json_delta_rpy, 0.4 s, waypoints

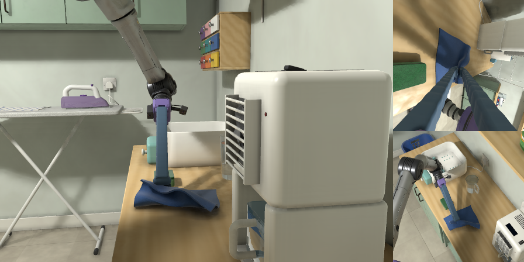R 296 -588 63, -79 5 -61, -61 2 79, 2. Camera -682 -554 357, 98 -13 -16, -14 -99 -1

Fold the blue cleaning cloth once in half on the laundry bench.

{"arm": {"position": {"x": 0.3, "y": 0.3, "z": -1.3}, "rotation": {"roll": 0.2, "pitch": -0.2, "yaw": -0.1}, "grip": 0.00}}
